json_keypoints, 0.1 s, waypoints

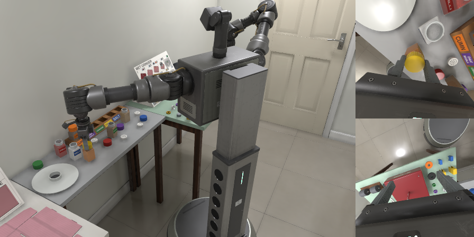R 371 -369 262, 0 0 -100, -31 95 0, 110. L 387 562 96, 0 0 -100, 88 -47 0, 46. Base. Camera -905 927 996, 70 -51 -51, -59 -81 0
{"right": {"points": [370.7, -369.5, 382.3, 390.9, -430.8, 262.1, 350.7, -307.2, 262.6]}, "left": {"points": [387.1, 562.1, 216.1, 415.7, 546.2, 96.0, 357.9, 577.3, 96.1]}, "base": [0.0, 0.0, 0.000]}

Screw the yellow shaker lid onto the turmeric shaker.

{"right": {"points": [372.0, -369.8, 381.5, 391.4, -431.4, 261.3, 351.2, -307.8, 261.7]}, "left": {"points": [387.1, 562.6, 214.5, 413.2, 565.1, 94.5, 360.8, 559.3, 94.6]}}
